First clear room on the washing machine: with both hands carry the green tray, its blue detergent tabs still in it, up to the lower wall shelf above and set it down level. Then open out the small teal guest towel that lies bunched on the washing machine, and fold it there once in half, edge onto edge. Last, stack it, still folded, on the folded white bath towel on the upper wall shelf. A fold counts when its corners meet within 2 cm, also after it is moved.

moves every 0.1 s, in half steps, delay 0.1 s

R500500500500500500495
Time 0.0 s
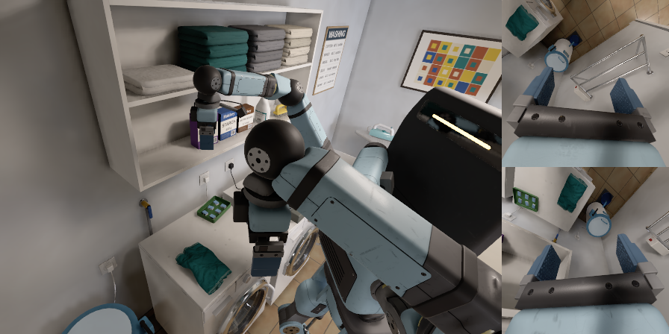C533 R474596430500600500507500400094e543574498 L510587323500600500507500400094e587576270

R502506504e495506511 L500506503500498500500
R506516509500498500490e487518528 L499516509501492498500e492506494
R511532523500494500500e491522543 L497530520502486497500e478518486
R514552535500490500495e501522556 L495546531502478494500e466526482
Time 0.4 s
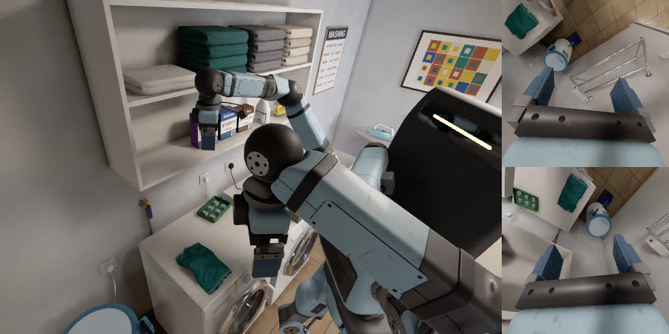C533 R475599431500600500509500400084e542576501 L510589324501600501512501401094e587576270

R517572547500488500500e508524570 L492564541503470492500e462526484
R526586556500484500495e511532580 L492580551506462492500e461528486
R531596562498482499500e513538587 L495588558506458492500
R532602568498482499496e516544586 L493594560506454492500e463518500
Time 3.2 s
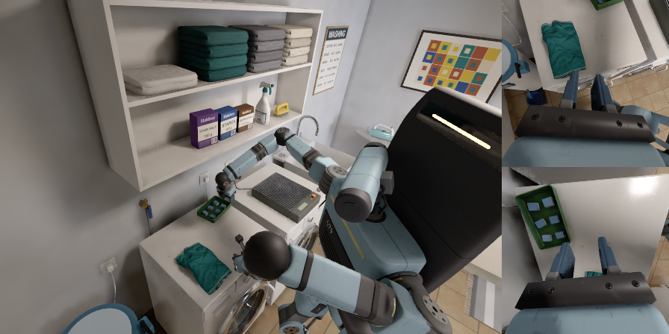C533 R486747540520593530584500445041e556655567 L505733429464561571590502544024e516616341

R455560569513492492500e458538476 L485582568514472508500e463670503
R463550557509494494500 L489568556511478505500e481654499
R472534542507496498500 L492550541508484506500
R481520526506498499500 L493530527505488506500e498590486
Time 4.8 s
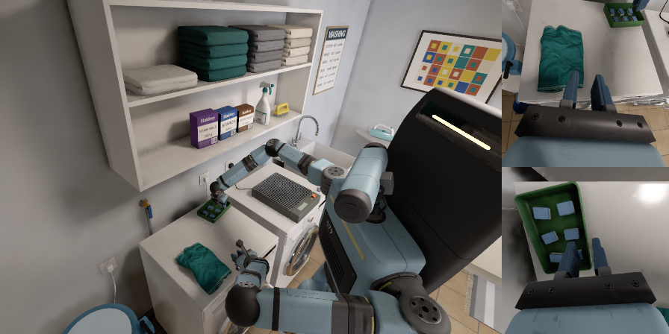C533 R477778559517594529587500451024e545670561 L501753446445550567577500564024e508665341

R505568504490500507500e491530489
R503556502494500505500
R502544501
R500530500
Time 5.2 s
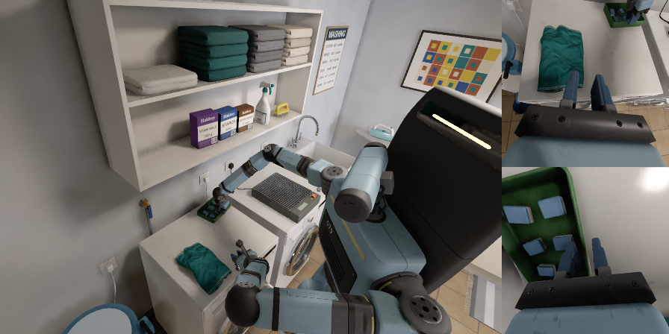C533 R478792560513597522587500450024e544676558 L501753446445550567577500564024e508665341

R500520500
R501510498
hold
R500500500
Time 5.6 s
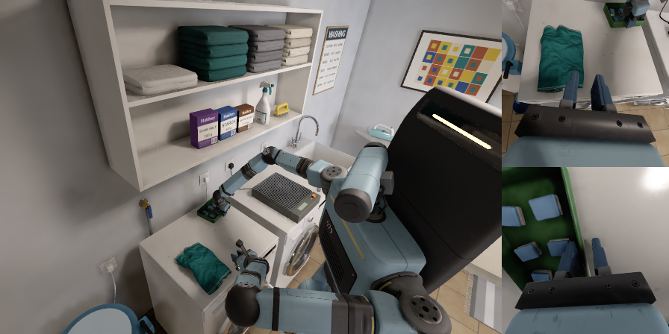C533 R478796560513597522587500450024e542680556 L501753446445550567577500564024e508665341

R499500502500500500494
hold
hold
R500500500500500500494
hold
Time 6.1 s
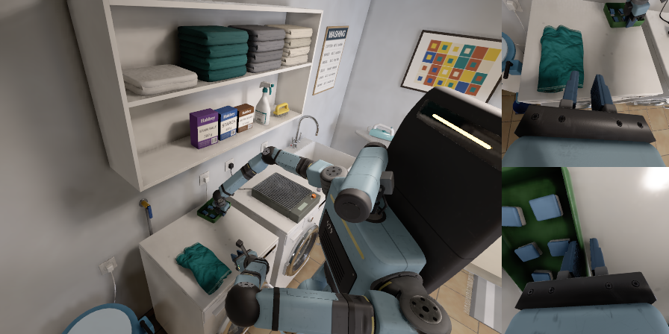C533 R478796560513597522587500450018e542680556 L501753446445550567577500564024e508665341

R500500500500500500496
hold
R500500500500500500497
hold
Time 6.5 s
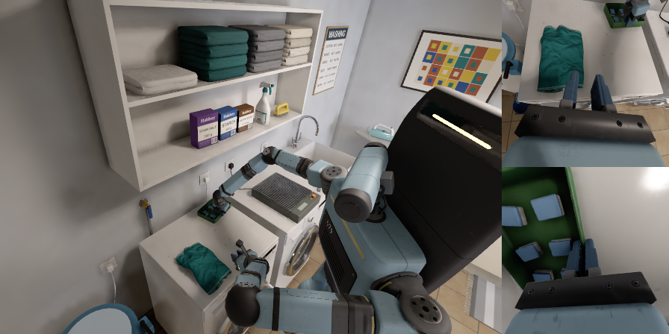C533 R478796560513597522587500450006e542680556 L501753446445550567577500564024e508665341

hold
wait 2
R504500495500498500504
R510500490500494500500
R516500482500490500500
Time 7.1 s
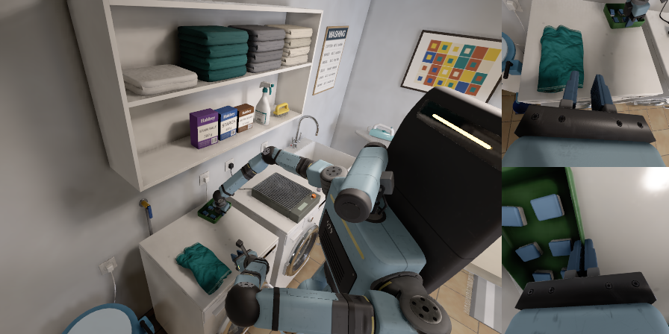C533 R479796559512597523587500451003e542680557 L501753446445550567577500564024e508665341

R522500477500486500500
R528500468500482500500
R534500463500480500500
R536500457500476500500
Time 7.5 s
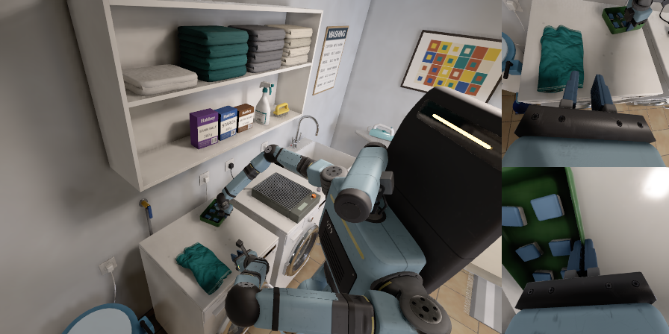C533 R484796553509597524593501462003e545678559 L501753446445550567577500564024e508665341

R537500456500476500500e510486510
R536500457498476499500
R536500457498474499500e519502511
R536500457500474500500e523508512
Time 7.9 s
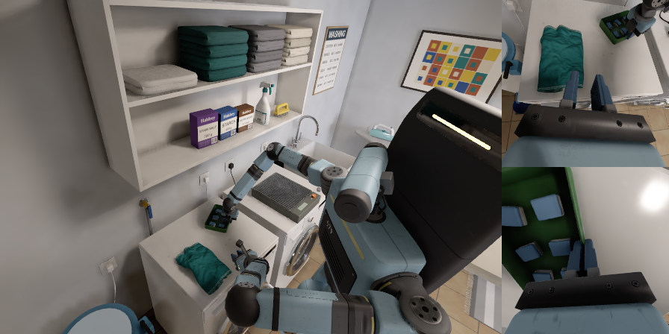C533 R492796544505597525598500481003e548675561 L501753446445550567577500564024e508665341

R536500457500476500500
R535500456500476500500
R534500458500476500500
R534500458500474500500
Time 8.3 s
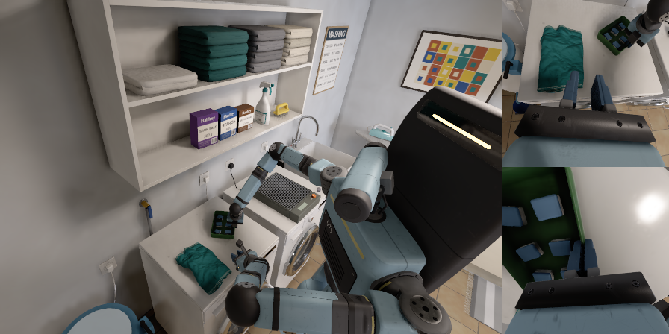C533 R500796534499597526600501500003e552676563 L501753446445550567577500564024e508665341

R532500459500474500500
R532500459500476500500
R531500458500476500500 L499502502
R529500457500476500500 L500508507e501518498
